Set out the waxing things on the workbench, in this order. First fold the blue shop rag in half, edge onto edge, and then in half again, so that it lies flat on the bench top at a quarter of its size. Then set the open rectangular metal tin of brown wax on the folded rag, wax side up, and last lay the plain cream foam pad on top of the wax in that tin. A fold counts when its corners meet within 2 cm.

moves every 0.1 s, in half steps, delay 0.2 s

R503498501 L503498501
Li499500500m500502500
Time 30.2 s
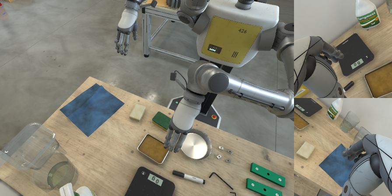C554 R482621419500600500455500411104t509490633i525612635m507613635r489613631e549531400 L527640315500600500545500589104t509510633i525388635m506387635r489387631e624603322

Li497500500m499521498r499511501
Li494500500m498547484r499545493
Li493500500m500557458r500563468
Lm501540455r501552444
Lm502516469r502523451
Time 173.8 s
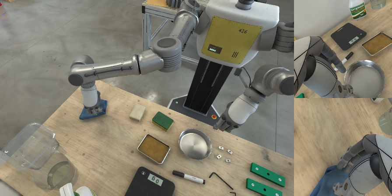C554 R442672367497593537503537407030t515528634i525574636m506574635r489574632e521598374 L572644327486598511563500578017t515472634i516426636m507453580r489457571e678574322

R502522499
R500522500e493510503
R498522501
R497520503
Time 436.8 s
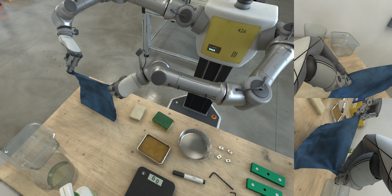C554 R411638393462577448580500441000t517543635i518554635m507548568r489547560e466591496 L464637366437564543557500582000t517456635i518443636m507451567r489453560e594616341

Rt505537481 Lt505463481
Rt505538481 Lt505463481
Rt505538481 Lt505463481
Rt505538481 Lt505463481
Rt505538481 Lt505463481
Rt505538481 Lt505463481
Rt505538481 Lt505463481
Rt505538481 Lt505463481
Rt505538481 Lt505463481
Rt505538481 Lt505463481
Rt505538481 Lt505463481
Rt505538481 Lt505463481
Rt505538481 Lt505463481
Rt505538481 Lt505463481
Rt505538481 Lt505463481
Rt505538481 L504498500t505463481
Rt505538481 Lt505463481
Rt505538481 Lt505463481
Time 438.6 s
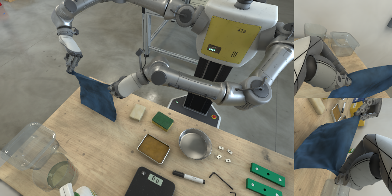C554 R411638393462577448580500441000t517543635i518554635m507548568r489547560e466591496 L464638365437564543557500582000t517456635i518443636m507451567r489453560e594616341

Rt505538481 Lt505463481
Rt505538481 Lt505463481
Rt505538481 Lt505463481
Rt505538481 Lt505463481
Rt505538481 Lt505463481
Rt505538481 Lt505463481
Rt505538481 Lt505463481
Rt505538481 Lt505463481
Rt505538481 Lt505463481
Rt505538481 Lt505463481
Rt505538481 Lt505463481
Rt505538481 Lt505463481
Rt505538481 Lt505463481
Rt505538481 Lt505463481
Rt505538481 Lt505463481
Rt505538481 Lt505463481
Rt505538481 Lt505463481
Rt505538481 Lt505463481
Rt505538481 Lt505463481
Rt505538481 Lt505463481
Rt505538481 Lt505463481
Rt505538481 Lt505463481
Rt505538481 Lt505463481
Rt505538481 Lt505463481
Rt505538481 Lt505463481
R506496504t505538481 L505498502t505463481
R508494509t505538481 L507498506502500499500t505463481
R512492517t505538481 L508500509t505463481
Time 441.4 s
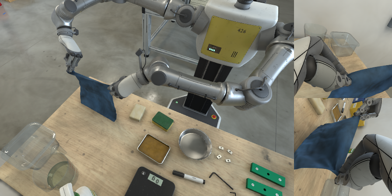C554 R411638393462577448580500441000t517543635i518554635m507548568r489547560e466590497 L464638366437564543557500582000t517456635i518443636m507451567r489453560e594616341

R516488522t505538481 L511500511502500499500t505463481
R518486523t505538481 L512500512502500499500t505463481
R519486524t505538481 L513500514504500498500t505463481
R520488526t505538481 L513502514t505463481
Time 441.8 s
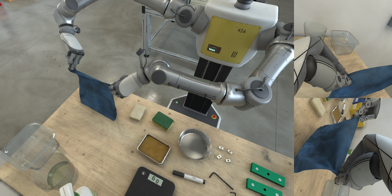C554 R413636396462576448580500440000t517543635i518554635m507548568r489547560e468587499 L465638367437564544557499582000t517456635i518443636m507451567r489453560e595616341

R517488523t505538481 L511502511501500497500t505463481
R515490520t505538481 L508500509501500497500t505463481
R511492515t505538481 L506500508t505463481
R508494509t505538481 L507500506t505463481
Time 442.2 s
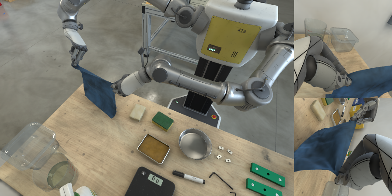C554 R417634401461576448580500440000t517543635i518554635m507548568r489547560e472578502 L466639370438564545557496582000t517456635i518443636m507451567r489453560e595617341

R507496506502500499500t505538481 Lt505463481
Rt505538481 Lt505463481
R503498503t505538481 Lt505463481
Rt505538481 Lt505463481
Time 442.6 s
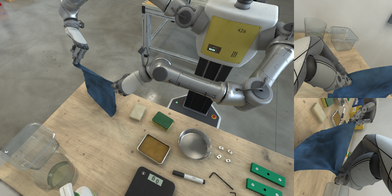C554 R417634402462577449580500440000t517543635i518554635m507548568r489547560e473576503 L467639370438564545557496582000t517456635i518443636m507451567r489453560e595617341

Rt505538481 Lt505463481
Rt505538481 Lt505463481
Rt505538481 Lt505463481
Rt505538481 Lt505463481
R501498502t505538481 Lt505463481
Rt505538481 Lt505463481
R503496503t505538481 Lt505463481
R505496502t505538481 Lt505463481
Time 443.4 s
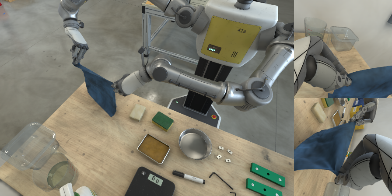C554 R417634402462577449580500440000t517543635i518554635m507548568r489547560e473577502 L467639370438564545557496582000t517456635i518443636m507451567r489453560e595617341

Rt505538481 Lt505463481
Rt505538481 Lt505463481
Rt505538481 Lt505463481
Rt505538481 Lt505463481
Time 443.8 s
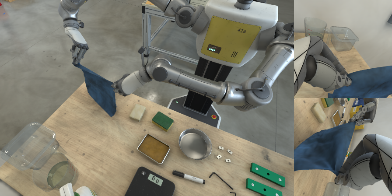C554 R417634402462577449580500440000t517543635i518554635m507548568r489547560e473576502 L467639370438564545557496582000t517456635i518443636m507451567r489453560e595617341

Rt505538481 Lt505463481
Rt505538481 Lt505463481
Rt505538481 Lt505463481
R502494499t505538481 L503492501t505463481
R496484491501500502500t505538481 L500480496497500503500t505463481
R491474480502500504500t505538481 L497464488494500507500t505463481
R487464469502502506500t505538481 L493450479493500509500t505463481
R483460460502502506500t505538481 L488442472491500510500t505463481
R477458451502502506500t505538481 L485442465488500514500t505463481
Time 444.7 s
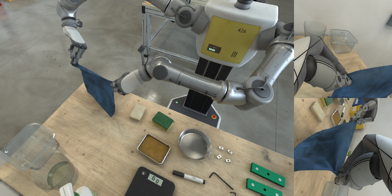C554 R415630399461577449580502440000t517543635i518554635m507548568r489547560e470581501 L466634369437564544557500582000t517456635i518443636m507451567r489453560e595614340

R471464443501504506500t505538481 L479450457487500514500t505463481
R468474435497504503500t505538481 L475466446485500515500t505463481
R467486434494502502500t505538481e470552419 L472482440482500514500t505463481
R468496431493502503500t505538481 L472494434482500514500t505463481
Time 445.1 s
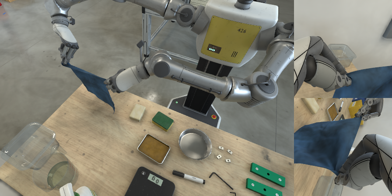C554 R409623388458576451579505439000t517543635i518554635m507548568r489547560e463594489 L461623360431561539557512581000t517456635i518443636m507451567r489453560e594609341

R469500433493502503500t505538481 L472500434484500513500t505463481
R471502436493502503500t505538481 L472504436484498513500t505463482
R475500441494502502500t505538481 L475504441484498513500t505463481
R479500452494502502500t505538481 L479502452488498512500t505463481
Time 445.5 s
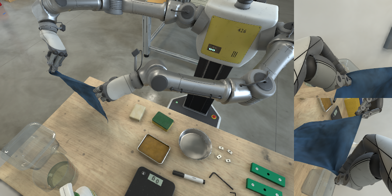C554 R402622373457574448579502439000t517543635i518554635m507548568r489547560e459602472 L454622346426560532555527579000t517456635i518443636m507451567r489453560e592609343

R484498463t505538481 L487500464491498508500t505463481
R490498476496502502500t505538481 L492498477492500506500t505463481
R496498486t505538481 L498498486495500504500t505463481
Rt505538481 Lt505463481
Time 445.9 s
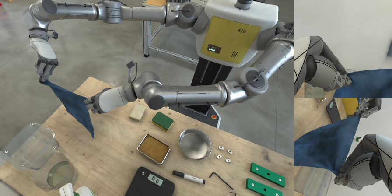C554 R397623363457572446579501438000t517543635i518554635m507548568r489547560e459604461 L449623336422558526553537576000t517456635i518443636m507451567r489453560e588610347

Rt505538481 Lt505463481
Rt505538481 Lt505463481
Rt505538481 Lt505463481
Rt505538481 Lt505463481
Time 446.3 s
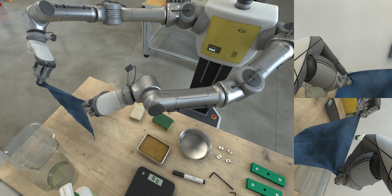C554 R396623362456572446578500438000t517543635i518554635m507548568r489547560e459605460 L448623334422557526553538576000t517456635i518443636m507451567r489453560e587610348

Rt505538481 Lt505463481
Rt505538481 L509496507t505463481
Rt505538481 Lt505463481
Rt505538481 Lt505463481
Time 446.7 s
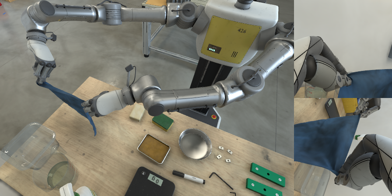C554 R396623362456572446578500438000t517543635i518554635m507548568r489547560e459605460 L448623334422557525553538576000t517456635i518443636m507451567r489453560e588610348

Rt505538481 Lt505463481
Rt505538481 Lt505463481
Rt505538482 Lt505463481
Rt505538482 Lt505463481
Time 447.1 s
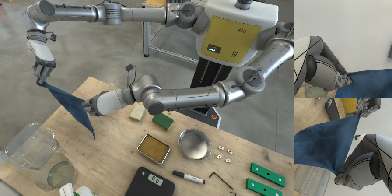C554 R396623362456572446578500438000t517543635i518554635m507548568r489547560e459605460 L448623334422557525553539576000t517456635i518443636m507451567r489453560e588610347

Rt505538481 Lt505463481
Rt505537481 Lt505463481
Rt505538481 Lt505463481
R505498502t505538481 L509500505t505463481
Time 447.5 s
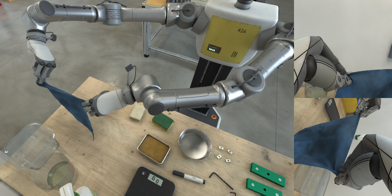C554 R396623362456572446578500438000t517543635i518554635m507548568r489547560e459605460 L448623334422557525553538576000t517456635i518443636m507451567r489453560e588610347

R507510506t505538481 L511510511t505463481e501516502
R507524512t505538481 L515524515504500498500t505463481
R511536521t505538481 L518536523507498497500t505463481
R517542530502500499500t505538481e500512535 L522542530508498494500t505463481
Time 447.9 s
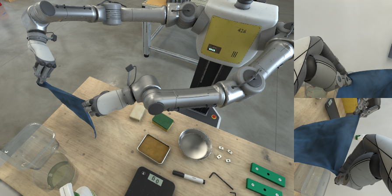C554 R396624362456572446578500438000t517543635i518554635m507548568r489547560e459605461 L448624335422557525553539576000t517456635i518443636m507451567r489453560e588611347

R521542539506500498500t505538481 L526542541509500492500t505463481
R527540547510500498500t505538481 L529540548512500488500t505463481
R528538551512500497500t505538481 L531538552514500487500t505463481
R529534553512500497500t505538481 L531536552514500487500t505463481
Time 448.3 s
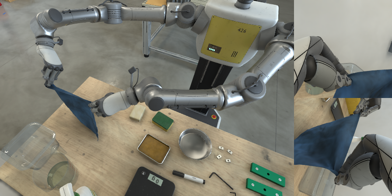C554 R399633367457573447578501437000t517543635i518554635m507548568r489547560e459607470 L451633340424558528553532578000t517456635i518443636m507451567r489453560e591616345

R529534553512500497500t505538481 L531538552514500487500t505463481
R529538553512500497500t505538481 L531540552514502487500t505463481e503528501
R528540551512500497500t505538481e509486535 L528540551512502486500t505463481i507536480e500526504
R528540551510500498500t505538481 L528540549512500486500t505463481e501526506
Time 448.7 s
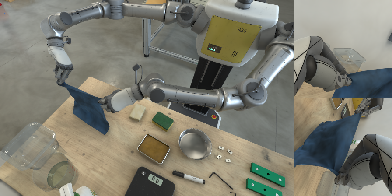C554 R404641378458578454578505437000t517543635i518554635m507548568r489547560e460605481 L457642351428561534555519581000t517456635i518443636m507451567r489453560e594621343

R527538552510500498500t505538481 L528538549512500488500t505463481
R528540551510500498500t505538481 L528540551514502487500t505463481
R528538551510500498500t505538481 L528540551514502487500t505463481
R529536553512500497500t505538481 L528538551512502488500t505463481
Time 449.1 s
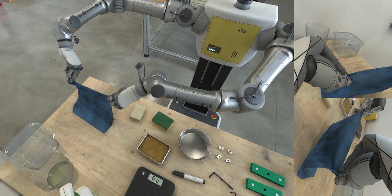C554 R410650389459582460578509438000t517543635i518554635m507548568r489547560e463601491 L462651362434564540556507583000t517456635i518443636m507451567r489453560e595627343

R532530554513500499500t505538481 L530530550511502489500t505463481
R534524555511502500500t505538481 L530520550510504487500t505463481
R532514549508502499500t505538481 L530512544507504491500t505463481
R527508543508500499500t505538481 L525506537506504493500t505463481
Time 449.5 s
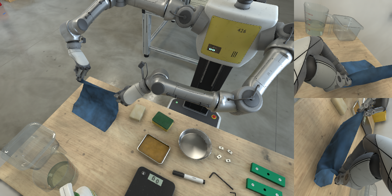C554 R416659401459585467577513438000t517543635i518554635m507548568r489547560e467591500 L468660374440565547557493582000t517456635i518443636m507451567r489453560e596631343

R520504533t505538481 L517504525504504494500t505463481
R514502522504500498500t505538481 L512502519503504497500t505463481
R508500514t505538481 L509500511t505463481
R505498507502500499500t505538481 L506498504t505463481
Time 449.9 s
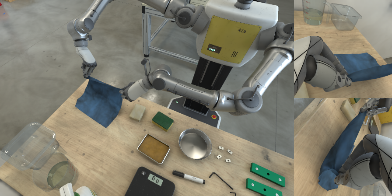C554 R421662408459586471577516438000t517543635i518554635m507548568r489547560e470584502 L472662381444566551558487580000t517456635i518443636m507451567r489453560e596632343

Rt505538481 Lt505463481
Rt505538481 Lt505463481
Rt505538481 Lt505463481
Rt505538481 Lt505463481
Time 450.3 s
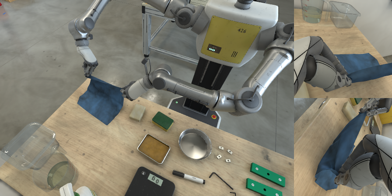C554 R421662410460587472577516438000t517543635i518554635m507548568r489547560e470583502 L473662382445566551559487580000t517456635i518443636m507451567r489453560e596632343

Rt505538481 L504496498t505463481
Rt505538481 L501496497t505463481
Rt505538481 Lt505463481
Rt505538481 Lt505463481
Rt505538481 Lt505463481
Rt505538481 Lt505463481
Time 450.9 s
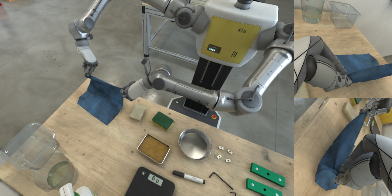C554 R421662410460587472577516438000t517543635i518554635m507548568r489547560e470583502 L472662382445566551559487580000t517456635i518443636m507451567r489453560e596632343

Rt505538481 L505498502t505463481
R503498503t505538481 L508498508502502499500t505463481
R506498504t505538481 L513498514t505463481
R507498506502500499500t505538481 L517496523502504499500t505463481
R507498506t505538481 L518496527501506497500t505463481
R507500506502500499500t505538481 L517496525501506497500t505463481
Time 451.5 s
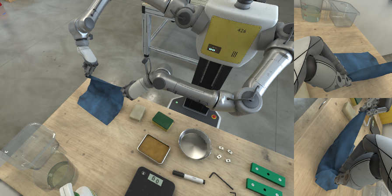C554 R422662410460587472577516438000t517543635i518554635m507548568r489547560e471583502 L474662384447566553560486579000t517456635i518443636m507451567r489453560e597632343

R507500506t505538481 L515498524t505463481e500510504
Rt505538481 L512498519500504500500t505463481
R503498503t505538481 L510498513t505462481
R503498503t505538481 Lt505462481
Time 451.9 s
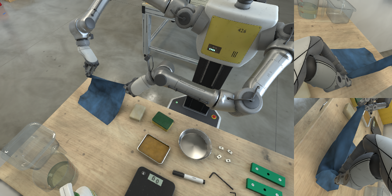C554 R422663411460588473577516438000t517543635i518554635m507548568r489547560e471582502 L477662389449566555562485577000t517457635i518443636m507451567r489453560e597634343

Rt505538481 Lt505463481
Rt505538481 Lt505462481
Rt505538481 Lt505462481
Rt505538481 Lt505462481
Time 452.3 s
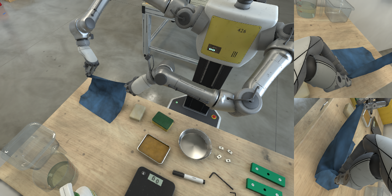C554 R422663411461588473577516438000t517543635i518554635m507548568r489547560e471582502 L477662390449566555563485576000t517457635i518443636m507451567r489453560e597633343

Rt505538481 L503498501502500499500t505462481
Rt505538481 Lt505462481
Rt505538481 Lt505462481
R504496500t505538481i507466481 Lt505462481
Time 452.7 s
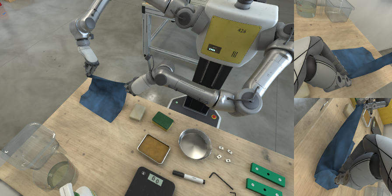C554 R422663411460588473577516438000t517543635i518554635m507548568r489547560e471582502 L477662390450566556563484576000t517457635i518443636m507451567r489453560e597634343

R504496500t505538481 Lt505462481
Rt505538481 Lt505462481
Rt505538481 Lt505462481
Rt505538481 Lt505462481
Rt505538481 Lt505462481
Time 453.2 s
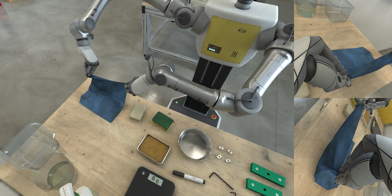C554 R423663411461588473577516438000t517542636i518554635m507548568r489547560e471582502 L477662390450566556563484576000t517457635i518443636m507451567r489453560e597634343

Rt505538481 L504498500t505462481
Rt505538481 Lt505462481
Rt505538481 Lt505462481
Rt505538481 Lt505462481
Rt505538481 Lt505462481
Rt505538481 Lt505462481
Rt505538481 Lt505462481
Rt505538481 Lt505462481
Rt505538481 Lt505462481
Rt505538481 Lt505462481
R503498501t505538481 L500498496t505462481
R500500500499500498500t505538481 L496500485498498501500t505462481
R498502496498502496500t505538481 L488502472498496501500t505462481
R495504493497504497500t505538481 L483504461t505462481
R494504492495504498500t505538481 L478506455501494502500t505462481
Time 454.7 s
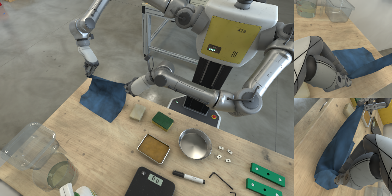C554 R422663411461588473577515438000t517543636i518554635m507548568r489547560e470584502 L476662388449566555562484577000t517457635i518443636m507451567r489453560e597633343

R494504492495504498500t505538481 L476508449501492502500t505462481
R491508484494504496500t505538481 L476512449t505462481
R483516475492506492500t505538481 L475518452498496501500t505462481
R475522467490508491500t505538481 L473524453498496501500t505462481
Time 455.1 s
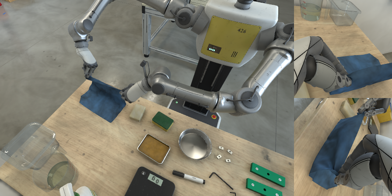C554 R421664408463588471576511436000t517543636i518554635m507548568r489547560e469588501 L470664378447566553559484579000t517457635i518443636m507451567r489453560e596633344

R473524462490510491500t505538481 L472528455t505462481e480498519
R475528461492510491500t505538481e479568466 L475530456499496503500t505462481e477484517
R477532462491510489500t505538481 L477532457t505462481e476482519
R478536464491510489500t505538481 L479536461499496503500t505462481e474488526
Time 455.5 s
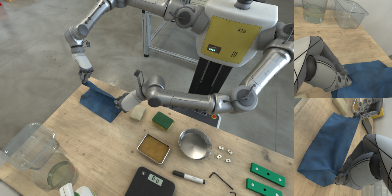C554 R415670401467589468572501431000t517543636i518554635m507548568r489547560e464602496 L464670368446566552558484580000t517457635i518443636m507451567r489453560e592632347

R477540466493510488500t505538481 L481540465496496502500t505462481e470496532
R480538469493510488500t505538481 L485540470497496503500t505462481e475506533
R486534478492510491500t505538481 L488536477496498506500t505462481e478512531
R492524486492510492500t505538481 L493528483496498506500t505462481e484516529
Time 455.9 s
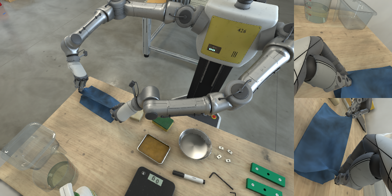C554 R410678393474590465567491426000t517543636i518554635m507548568r489547560e462615488 L459678359445566550557486581000t517457635i518443636m507451567r489453560e588630352

R496516491493508494500t505538481 L498518490496498506500t505462481e486518523
R498508494t505538481 L502510495t505462481e490512517
Rt505538481 Lt505462481
Rt505538481 Lt505462481
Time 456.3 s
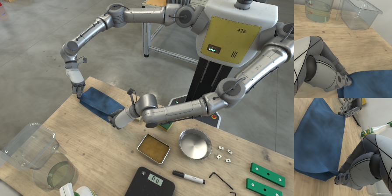C554 R408684389477590462562483423000t517543636i518554635m507548568r489547560e461620485 L457684355442565548556490582000t517457635i518443636m507451567r489453560e586632355

Rt505538481 L505498502t505462481
Rt505538481 Lt505462481
Rt505538481 Lt505462481
Rt505538481 Lt505462481
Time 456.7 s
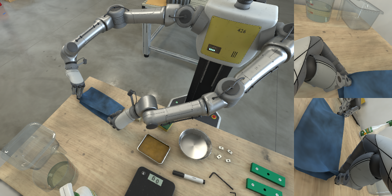C554 R407684389477589462562483423000t517543635i518554635m507548568r489547560e461620485 L456685355441565548556490582000t517457635i518443636m507451567r489453560e586632355

Rt505538481 L506496504t505462481
Rt505538481 L507494506t505462481
Rt505538481 Lt505462481
Rt505538481 Lt505462481
Rt505538481 Lt505462481
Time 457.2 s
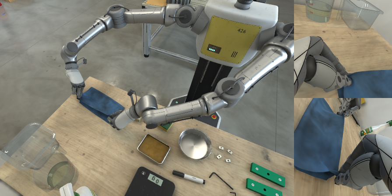C554 R407684389477589462562483423000t517543635i518554635m507548568r489547560e461620485 L456685356441565548556490582000t517457635i518443636m507451567r489453560e586632355

Rt505538481 Lt505462481
Rt505538481 Lt505462481
Rt505538481 Lt505462481
Rt505538481 Lt505462481
Rt505538481 Lt505462481
Rt505538481 Lt505462481
Rt505538481 Lt505462481
Rt505538481 Lt505462481
Rt505538481 Lt505462481
Rt505538481 Lt505462481
Rt505538481 Lt505462481
Rt505538481 Lt505462481
Rt505538481 Lt505462481
Rt505538481 Lt505462481
Rt505538481 Lt505462481
Rt505538481 Lt505462481
Rt505538481 Lt505462481
Rt505538481 Lt505462481
Rt505538481 Lt505462481
Rt505538481 Lt505462481
Rt505538481 Lt505462481
Rt505538481 Lt505462481
Rt505538481 Lt505462481
Rt505538481 Lt505462481
R503500501t505538481 L505500502t505462481
R503508503499502498500t505538481 L507510501t505462481
R503512503t505536482i507467482 L508516503499502503500t505464482i507534481m500500501
R503508501t503524489i504480490m500499504r500499503 L508510503t503477490i504522490m500501504r500502503
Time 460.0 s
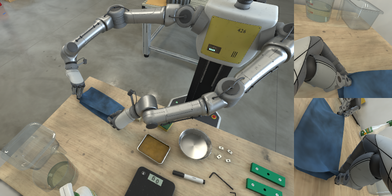C554 R407684389477589462562483423000t517543635i518554635m507548568r489547560e461620485 L456685356441565548556490582000t517457635i518443636m507451567r489453560e586632355

Rt500503497i500501498m500500508r500499506 L507500501498500501500t500497497i500502498m500502508r500503507
Rt499492499i498516501m499501509r500497509 Lt499509499i499490499m500501507r500501508
Rt498491499i498513500m499500507r500498508 Lt499510499i499489499m500500507r500501506
Rt498490500i498511500m500499504 Lt498510500i498489500m500500502r500501505
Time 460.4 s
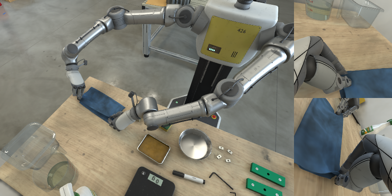C554 R407686389477590462561482423000t517542634i518557635m507548574r489545565e462622484 L457687355441565548557491582000t517458634i518442636m507453574r489456565e586634356

Rt500496500i500503500m500499503 Lt499504500i499496500m500500502r500501503
Ri500500501 Lm500500502
R500496500t500501500i500499500 L504494500499500503500t500499500i500501500
R490490498 L504490489494498507500
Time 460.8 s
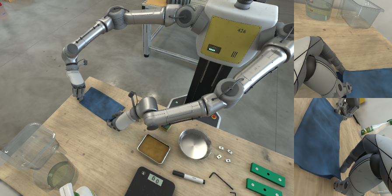C554 R407686389477590462561482423009t516533634i517569636m507547580r489544571e462622484 L457687355441565548557491582009t516468634i516432635m507453579r489457571e586634356

R481480495500498500500 L507482480491496510500
R477464492506496499500 L510466474491498510500e507474480
R480452493514492496500t499497500i499504500 L519456472t500504500i500496500e512464471
R491442493521490493500t499494500i500506500 L528446475498500501500t499506500i500494500e517462462
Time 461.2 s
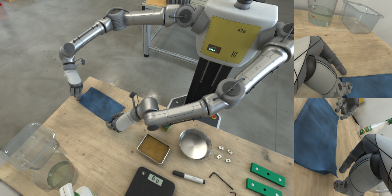C554 R404684388478590462562482423008t516533634i517567635m507547580r489544571e461622482 L456685352437564544556497583008t516467634i516432635m507453580r489457572e587633354

R509444492523488492500 L537444480499502498500t499505500e529466457
R535458491521488493500 L548448486498504494500e539468453
R555476492518486492500 L554452490499506492500e541470454
R564484492517486493500 L558456493501508491500e545474457
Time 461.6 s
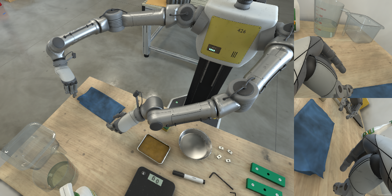C554 R405673387486596475568491427016t515528634i517573635m507547580r489544571e459617470 L463674346438565543557499582016t515472634i517427635m507453580r489456572e594622343

R562484488517486493500 L556460493501510491500
R564484488517486493500 L551466493499508492500
R566488487517488493500 L541474493499508494500
R564486488514488492500 L529480496500506496500
